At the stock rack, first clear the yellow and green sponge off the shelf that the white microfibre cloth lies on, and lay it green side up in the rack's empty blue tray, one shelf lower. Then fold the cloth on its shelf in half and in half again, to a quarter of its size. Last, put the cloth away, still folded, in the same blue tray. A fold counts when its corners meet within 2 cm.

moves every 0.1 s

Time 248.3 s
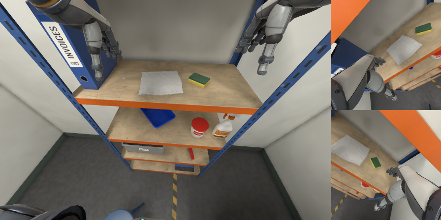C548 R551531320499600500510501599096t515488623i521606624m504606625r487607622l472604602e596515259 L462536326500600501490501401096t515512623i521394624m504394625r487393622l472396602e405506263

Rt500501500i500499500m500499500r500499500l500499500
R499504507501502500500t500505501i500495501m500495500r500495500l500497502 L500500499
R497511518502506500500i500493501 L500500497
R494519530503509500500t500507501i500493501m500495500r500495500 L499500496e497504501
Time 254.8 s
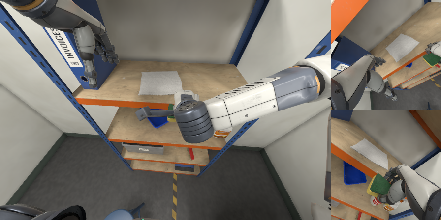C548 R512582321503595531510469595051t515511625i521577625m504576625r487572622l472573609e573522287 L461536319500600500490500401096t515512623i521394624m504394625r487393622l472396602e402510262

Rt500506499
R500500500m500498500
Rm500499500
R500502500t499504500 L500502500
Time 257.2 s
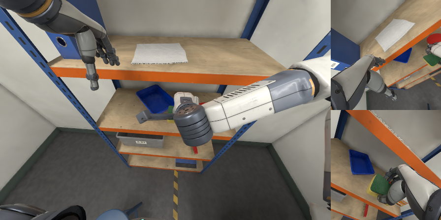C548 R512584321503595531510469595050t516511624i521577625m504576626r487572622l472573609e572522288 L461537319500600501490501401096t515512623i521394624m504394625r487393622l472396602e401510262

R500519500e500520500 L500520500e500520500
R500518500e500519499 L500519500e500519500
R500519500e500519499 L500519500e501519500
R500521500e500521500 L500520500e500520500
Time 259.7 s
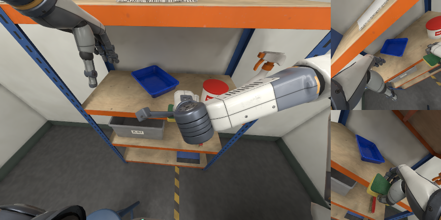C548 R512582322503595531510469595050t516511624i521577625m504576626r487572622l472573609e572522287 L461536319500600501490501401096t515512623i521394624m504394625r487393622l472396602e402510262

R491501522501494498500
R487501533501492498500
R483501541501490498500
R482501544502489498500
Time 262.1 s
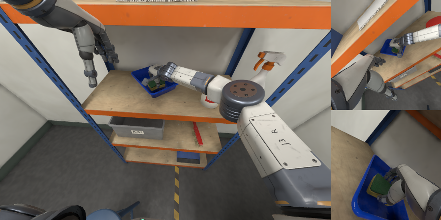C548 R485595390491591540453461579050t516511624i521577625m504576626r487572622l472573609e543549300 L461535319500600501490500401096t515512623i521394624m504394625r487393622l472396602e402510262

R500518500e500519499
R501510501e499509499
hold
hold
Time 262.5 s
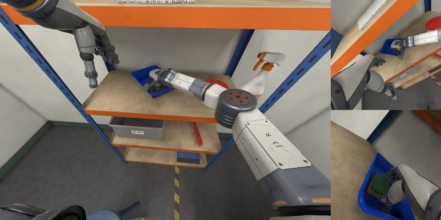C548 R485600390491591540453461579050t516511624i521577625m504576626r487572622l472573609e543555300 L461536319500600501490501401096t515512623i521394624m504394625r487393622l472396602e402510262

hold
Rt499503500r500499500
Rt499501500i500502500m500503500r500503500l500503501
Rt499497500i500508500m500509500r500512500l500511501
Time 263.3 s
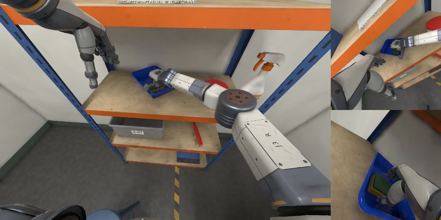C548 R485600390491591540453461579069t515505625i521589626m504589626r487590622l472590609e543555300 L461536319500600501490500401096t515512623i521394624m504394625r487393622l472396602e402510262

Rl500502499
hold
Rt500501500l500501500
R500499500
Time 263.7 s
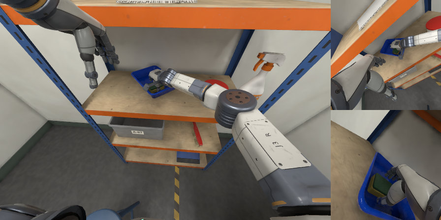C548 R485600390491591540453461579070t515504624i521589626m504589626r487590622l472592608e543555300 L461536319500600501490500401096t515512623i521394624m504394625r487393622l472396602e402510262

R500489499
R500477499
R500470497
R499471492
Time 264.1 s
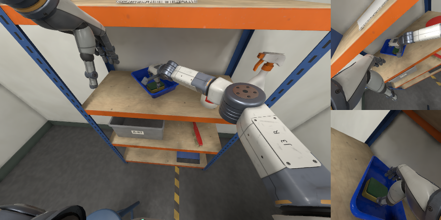C548 R485590389491591540453461579070t515504624i521589626m504589626r487590622l472591608e545550300 L461536319500600501490500401096t515512623i521394624m504394625r487393622l472396602e402510262

R499476480500501501500
R499483467500502501500
R499489458500503501500
R499492453501504502500
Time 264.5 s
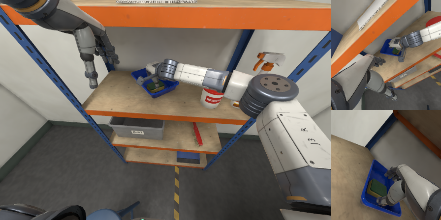C548 R485583375491591541456460580070t515504624i521589626m504589626r487590622l472591608e555544299 L461536319500600500490500401096t515512623i521394624m504394625r487393622l472396602e401510262

R499494450501504502500
R498497449501504503500
R498500449502504504500
R498503449503504505500
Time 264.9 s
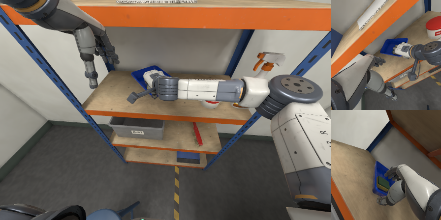C548 R483582353489589545463454581070t515504624i521589626m504589626r487590622l472591608e564543297 L461536319500600500490500401096t515512623i521394624m504394625r487393622l472396602e402510262

R498507449504505505500
R498509449505505506500e498518502
R498507449505506506500e491515503 Le501501500
R498505451504506505500e482499505
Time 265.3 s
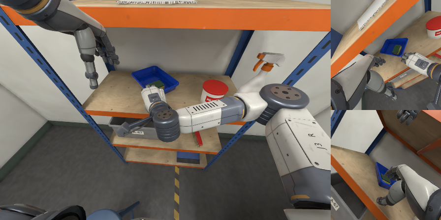C548 R482583331485584553475445580070t515504624i521589626m504589626r487590622l472591608e564549297 L461536319500600500490500401096t515512623i521394624m504394625r487393622l472396602e401509262

R498503460503505502500e476489505
R499500472502504501500e480493504
R499501484e486497502
R499501494
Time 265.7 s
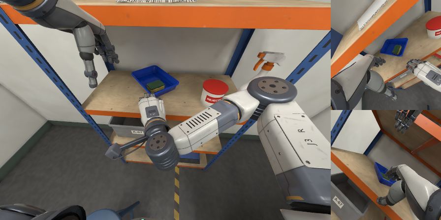C548 R482583321486582556480442579070t515504624i521589626m504589626r487590622l472591608e556546299 L461536319500600501490501401096t515512623i521394624m504394625r487393622l472396602e402510262

hold
hold
hold
R500499500 L500499500
R500496500e500497500 L500496500e500496500
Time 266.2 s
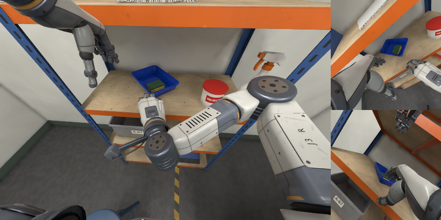C548 R482583321486582556479443579070t515504624i521589626m504589626r487590622l472591608e556545299 L461535319500600500490500401096t515512623i521394624m504394625r487393622l472396602e402510262

R500492500e500492500 L500491500e500491500
R500488500e500488500 L500488500e500487500
R500485500e500485500 L500485500e500484500
R500482500e500481500 L500482500e500481500
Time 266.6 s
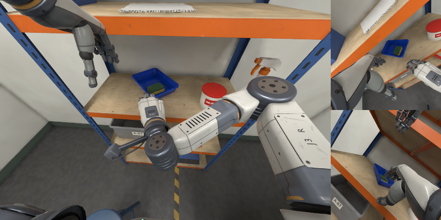C548 R482583321486582556479443579070t515504624i521589626m504589626r487590622l472591608e556547299 L461535319500600501490500401096t515512623i521394624m504394625r487393622l472396602e402511262

R500478500e500478500 L500478500e500479500
R500475500e501476500 L500475500e501477500
R500474500e501476500 L500474500e502477500
R500477500e500478500 L500477500e501479500
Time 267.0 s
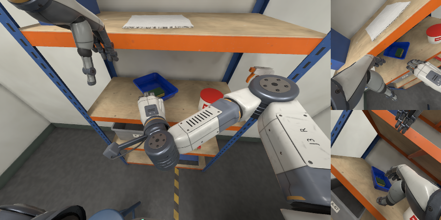C548 R482581321486582556479443579070t515504624i521589626m504589626r487590622l472591608e556546299 L461534319500600501490500401096t515512623i521394624m504394625r487393622l472396602e402510262

R500480500e500480500 L500480500e500480500
R500480500e500480500 L500481500e500480500
R500480500e500480500 L500480500e500480500
R500481500e500481500 L500480500e500480500
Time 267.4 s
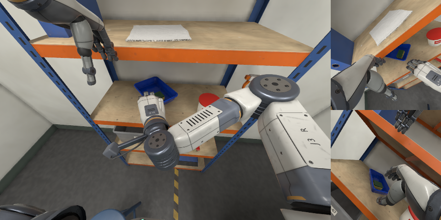C548 R482581321486582556479443579070t515504624i521589626m504589626r487590622l472591608e556546299 L461534319500600501490500401096t515512623i521394624m504394625r487393622l472396602e402510262

R500480500e500480500 L500479500e500479500
R500479500e500479500 L500479500e500479500
R500479500e500479500 L500479500e500479500
R500480500e500480500 L500481500e500480500
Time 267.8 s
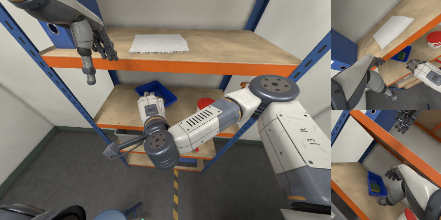C548 R482581321486582556479443579070t515504624i521589626m504589626r487590622l472591608e556546299 L461534319500600501490500401096t515512623i521394624m504394625r487393622l472396602e402510262

R500479500e500479500 L500479500e500480500
R500479500e500479500 L500479500e500479500
R500480500e500480500 L500480500e500479500
R500479500e500479500 L500479500e500479500
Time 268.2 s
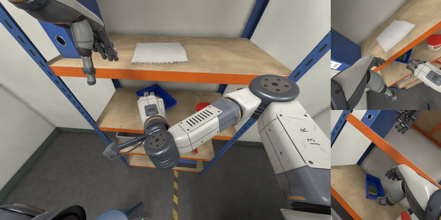C548 R482581321486582556479443579070t515504624i521589626m504589626r487590622l472591608e556545299 L461534319500600500490500401096t515512623i521394624m504394625r487393622l472396602e402509262

R500480500e500479500 L500479500e500480500
R500480500e500480500 L500480500e500480500
R500481500e500481500 L500481500e500480500
R500480500e500480500 L500481500e500480500
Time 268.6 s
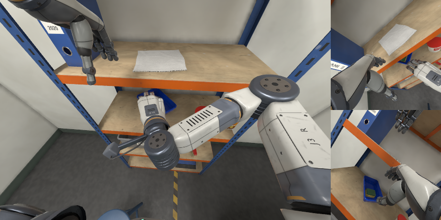C548 R482581321486582556479443579070t515504624i521589626m504589626r487590622l472591608e556546299 L461534319500600500490500401096t515512623i521394624m504394625r487393622l472396602e402510262

R500481500e500480500 L500481500e500481500
R500482500e500481500 L500481500e500481500
R500480500e500481500 L500480500e500480500
R500479500e500480500 L500479500e500479500
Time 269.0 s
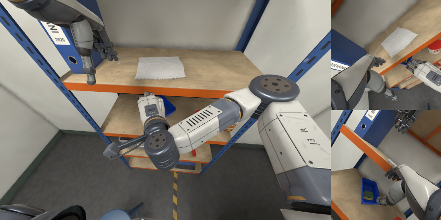C548 R482581321486582556479443579070t515504624i521589626m504589626r487590622l472591608e556545299 L461534319500600500490500401096t515512623i521394624m504394625r487393622l472396602e402509262

R500479500e500479500 L500479500e500479500
R500479500e500479500 L500479500e500479500
R500481500e500480500 L500481500e500480500
R500480500e500480500 L500480500e500480500
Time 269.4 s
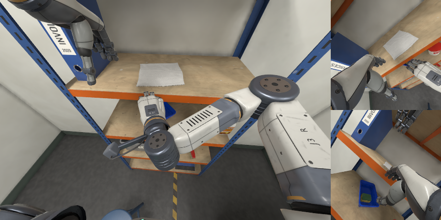C548 R482582321486582555479443579070t515504624i521589626m504589626r487590622l472591608e556546299 L461534319500600500490500401096t515512623i521394624m504394625r487393622l472396602e402510262

R500480500e500480500 L500480500e500480500
R500479500e500480500 L500480500e500480500
R500480500e500480500 L500480500e500480500
R500481500e500480500 L500481500e500481500
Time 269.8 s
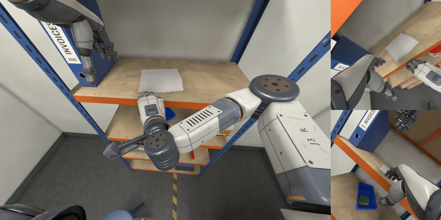C548 R482581321486582555479443579070t515504624i521589626m504589626r487590622l472591608e556546299 L461534319500600501490500401096t515512623i521394624m504394625r487393622l472396602e402510262

R500482500e500481500 L500481500e500481500
R500483500e500482500 L500483500e499482501
R500487500e499484500 L500487500e498483501
R500490500e499489500 L500491500e498488500
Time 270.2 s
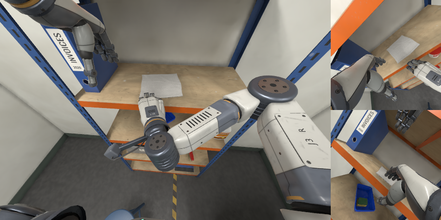C548 R482583321486582556479443579070t515504624i521589626m504589626r487590622l472591608e556546299 L461536319500600501490501401096t515512623i521394624m504394625r487393622l472396602e402510262

R500494500e500494500 L500495500e500493500
hold
hold
hold
Lm500503500
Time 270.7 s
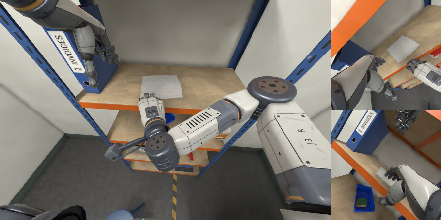C548 R482583321486582555479443579070t515504624i521589626m504589626r487590622l472591608e556546299 L461536319500600500490500401096t515512623i521394624m504394625r487393622l472396602e402510262

Li498500500m500520498r500513502l500503502
Li496500500m500547483r501546492l502524507
Li495500500m502555459r502561468l506556494
Lm502538455r502548450l507560465
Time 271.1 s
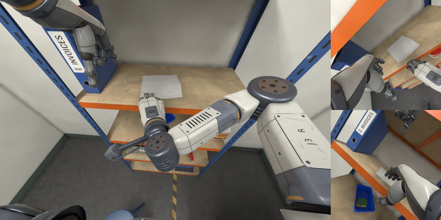C548 R482583321486582556479443579070t515504624i521589626m504589626r487590622l472591608e556546299 L461536319500600500490500401075t515512623i517395624m505450596r488451601l476441604e402510262

Li498500500m502514469r502520459l504536454
Ll501508468
Lm500500496l500499486
Lr500500495
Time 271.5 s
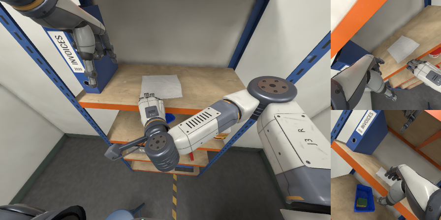C548 R482583321486582556479443579070t515504624i521589626m504589626r487590622l472591608e556545299 L461536319500600501490500401072t515512623i515395624m506456575r490460571l478461562e402510262

Rt500499500i500501500m500498499r500499500 Lr500499495
Rt500495500i498506500m500483494r500491499l500497501 Lr500500498
Rt500489500i496512500m501465478r501469487l503475501 Lr500500499
Rt500486499i495511499m502462461r502455464l507452486
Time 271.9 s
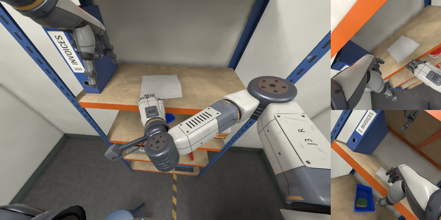C548 R482583321486582556479443579069t515496625i518600626m504561610r488567614l475574611e556545299 L461536319500600501490500401072t515512623i515394624m506456575r490460567l478461560e402510262

Rt500489498i496509498m502474461r503463453l506454462
Rm501490477r502483464l502475454
Rl500497470
Rm500499494l500502487
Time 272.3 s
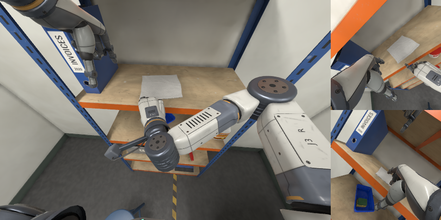C548 R482583321486582556479443579072t515488623i515606624m506544579r490540571l478539564e556545299 L461536319500600500490500401072t515512623i515394624m506456575r490460567l478461560e402510262

Rr500500495l501501495
hold
Rr500501497
hold
hold
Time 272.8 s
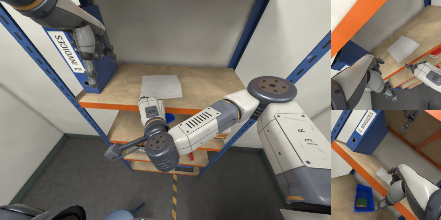C548 R482583321486582556479443579072t515488623i515606624m506543575r490540566l479539560e556545299 L461536319500600500490500401072t515512623i515394624m506456575r490460567l478461560e402510262

Le498506508
Le497512515
Le498514517
Le499514517
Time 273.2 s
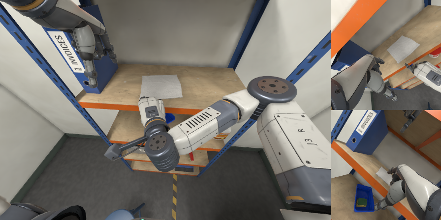C548 R482583321486582555479443579072t515488623i515606624m506543575r490540566l479539560e556545299 L462536319500600500490500401072t515512623i515394624m506456575r490460567l478461560e401514267

L499499500e500513517
Le501512516
Le502512516
L500500500501500501500e503512516
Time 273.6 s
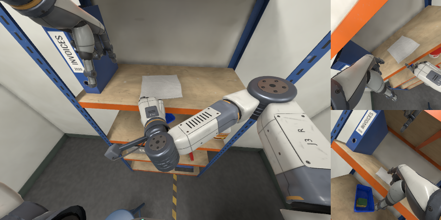C548 R482583321486582556479443579072t515488623i515606624m506543575r490540566l479539560e556546299 L461536319500600500490500401072t515512623i515394624m506456575r490460567l478461560e401519274

Le504513517
Le505513517
Le505514517
L500500501e507513517
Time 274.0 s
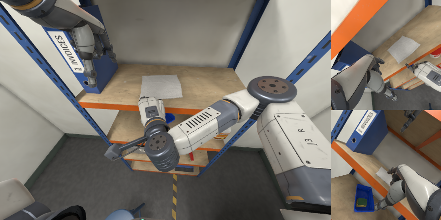C548 R482583321486582556479443579072t515488623i515606624m506543575r490540566l479539560e556545299 L461536319500600501490501401072t515512623i515394624m506456575r490460567l478461560e403525281

Le508513517
Le507511514
L500500500
hold
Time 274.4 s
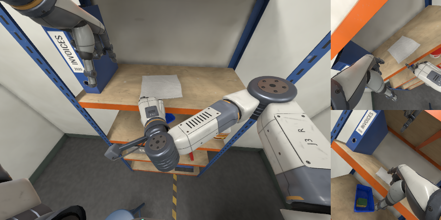C548 R482583321486582556479443579072t515488623i515606624m506543575r490540566l479539560e556545299 L461536319500600501490501401072t515512623i515394624m506456575r490460567l478461560e405529286

hold
hold
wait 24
L499499500500499500500
L498499500
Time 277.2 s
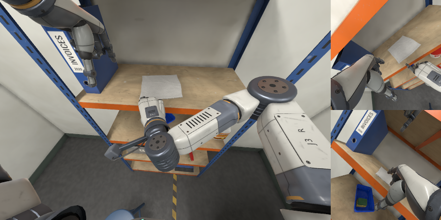C548 R482583321486582556479443579072t515488623i515606624m506543575r490540566l479539560e556545299 L461535319500600501490501400072t515512623i515394624m506456575r490460567l478461560e405529286

L497499500501499501500
L495499500501498502500e498495495
L493498501502497503500e496494493
L492498501502496503500e496494492
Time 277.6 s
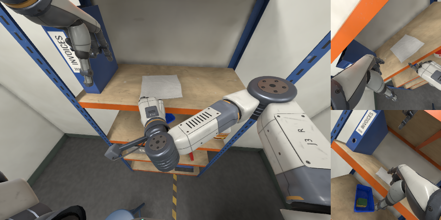C548 R482583321486582556479443579072t515488623i515606624m506543575r490540566l479539560e556546299 L459535319496600503494503400072t515512623i515394624m506456575r490460567l478461560e404528284

L490498500502495503500e495494490
L488497500502495503500e494494489
L486497500503494503500e493494488
L484497500503494503500e493494486
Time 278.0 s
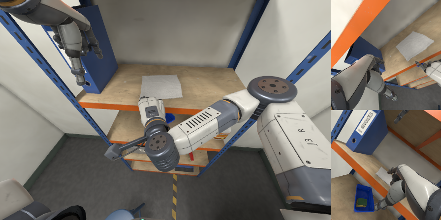C548 R482583321486582556479443579072t515488623i515606624m506543575r490540566l479539560e556545299 L453534319491599506502506400072t515512623i515394624m506456575r490460567l478461560e402525280

L482497500503493503500e492494484
L481497499502492503500e492494483
L479498498502492502500e491495481
L477499498503492502500e491498480
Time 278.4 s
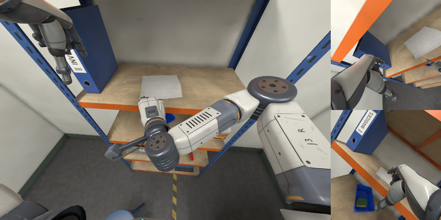C548 R482583321486582556479443579072t515488623i515606624m506543575r490540566l479539560e556546299 L444533319487599509513510401072t515512623i515394624m506456575r490460567l478461560e398523272

L476499497503491501500e491499480
L476500496502491500500e491500480
L475501496502491500500e490502479
L474503496501492499500e491505479
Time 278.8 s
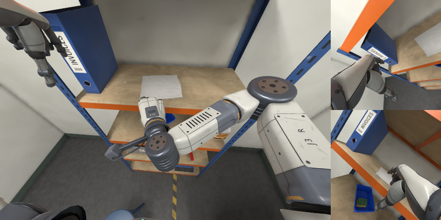C548 R482583321486582556479443579072t515488623i515606624m506543575r490540566l479539560e556545299 L433533318485598510526514405072t515512623i515394624m506456575r490460567l478461560e394523263

L474505495501492498500e490509480
L476507495501492497500e491510482
L478509495501493496500e491512482
L480511495501494495500e492514483
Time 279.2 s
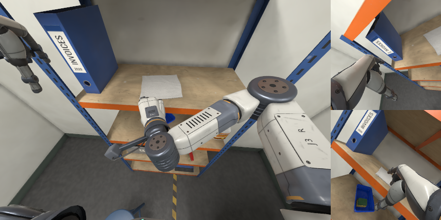C548 R482583321486582555479443579072t515488623i515606624m506543575r490540566l479539560e556545299 L422536316490599510537513408072t515512623i515394624m506456575r490460567l478461560e390527255

L483513496500495494500e492517486
L486515498500497494500e494518491
L490516499500498494500e494519492
L494516501500499494500e495519495
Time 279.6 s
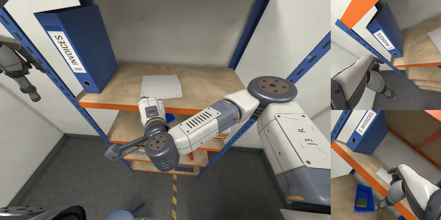C548 R482583321486582555479443579072t515488623i515606624m506543575r490540566l479539560e556545299 L417543315499599510543510410072t515512623i515394624m506456575r490460567l478461560e387535250

L498517502500501493500e496520497
L502517504499502493500e497519501
L506517505499503494500e497519505
L510517506499505494500
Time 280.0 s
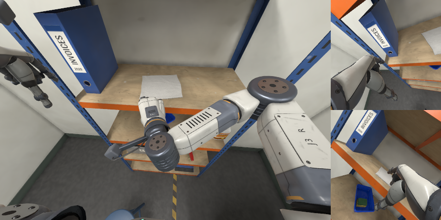C548 R482583321486582556479443579072t515488623i515606624m506543575r490540566l479539560e556545299 L418549316508599509541505409072t515512623i515394624m506456575r490460567l478461560e386544251

L514514507500506494500e501516508
Re500499499 L517512508500507495500e501514512
Re500500499 L520510508501508497500e503513515
L522508508501508497500e503510517
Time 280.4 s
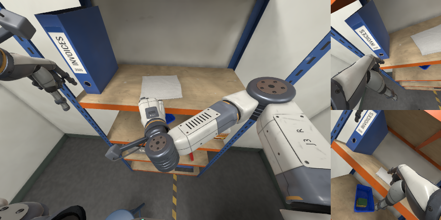C548 R482584321486582556479443579072t515488623i515606624m506543575r490540566l479539560e556546299 L427556320516598508530503405072t515512623i515394624m506456575r490460567l478461560e386551256

L523508508500508498500e503508517
L524506507501509499500e504507517
L525504506501509500500e505502518
L525502505501509500500e505499516
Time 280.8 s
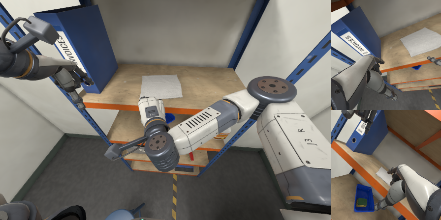C548 R482583321486582556479443579072t515488623i515606624m506543575r490540566l479539560e556546299 L437558323519598506518503402072t515512623i515394624m506456575r490460567l478461560e388553263

L525501505502509501500e505500516
L523502504501509501500e505497514
L521501502501508502500e505496513
L520500502502507502500e506494513
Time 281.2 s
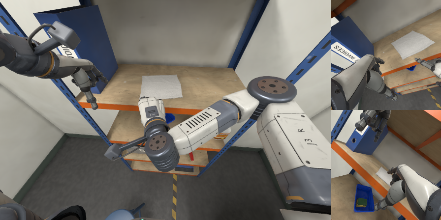C548 R482583321486582556479443579072t515488623i515606624m506543575r490540566l479539560e556546299 L447558324517598506505505400072t515512623i515394624m506456575r490460567l478461560e391552270

L519500501502507503500e505494512
L517499501501506503500e504494511
Re501499500 L514499500501506503500e505494509
L512500500501505503500e504494507
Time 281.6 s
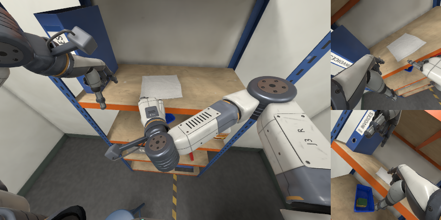C548 R482583321486582555479443579072t515488623i515606624m506543575r490540566l479539560e556545299 L454558324513599506496507400072t515512623i515394624m506456575r490460567l478461560e393549275

L510500499501504502500e504496506
L509500500501503502500e503495505
L508500500501503502500e502494503
L506499500501502501500e501496502
